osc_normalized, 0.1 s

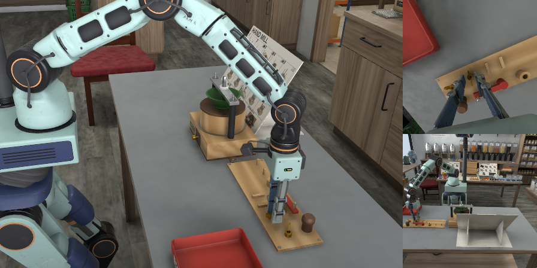R 550 -297 839, 0 0 -100, 15 99 0, 28. Base. Camera 141 -1052 1521, 24 84 -49, 96 -27 2

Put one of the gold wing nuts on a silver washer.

[-0.003, -0.001, -0.004, 0.000, 0.000, 0.000, 0.59, 0.000, 0.000, 0.000]
